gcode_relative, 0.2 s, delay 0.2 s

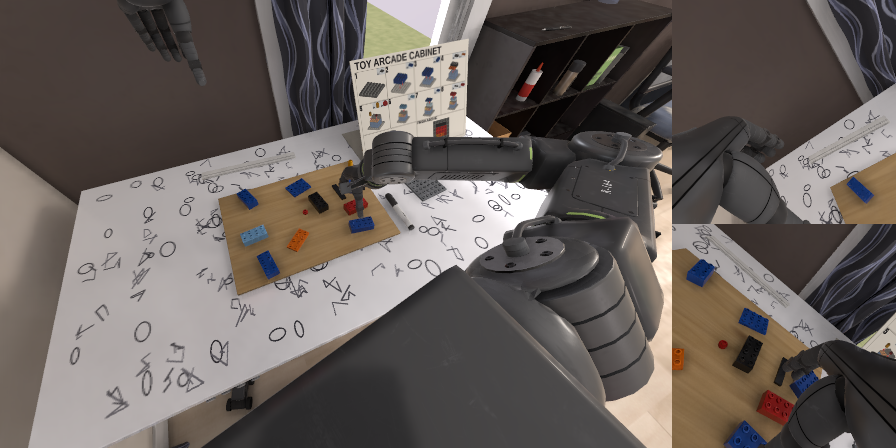R 415 -283 838, -4 7 -100, 98 -20 -5, 81, tips 13 -11 103, 20 89 104, 5 89 105, -8 34 55, -18 32 50. L 562 -82 1121, 0 0 -100, -100 0 0, 81, tips 13 10 103, 18 -89 104, 3 -90 105, -11 -90 102, -24 -88 86. Base. Head -33 55. Camera 114 -42 1281, 48 -32 -82, -55 -84 0

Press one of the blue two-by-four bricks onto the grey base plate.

T1 G91 G1 X-2.3 Y-6.7 Z-8.9 A-1.1 B-0.6 C-1.7 S80.6
